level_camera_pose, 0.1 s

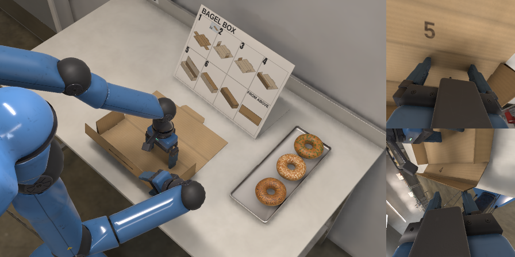R -127 1233 693, -56 65 51, 47 76 -44, 51. L -104 1337 860, -9 99 -9, 74 0 -67, 94. Base. Camera 1356, 0 81 59, 100 0 0
R468808423444565551547576456051 L474834465491599491574500433094 B500500500

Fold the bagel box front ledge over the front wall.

R472807428444564552547577456050 L474835465491599490574500433094
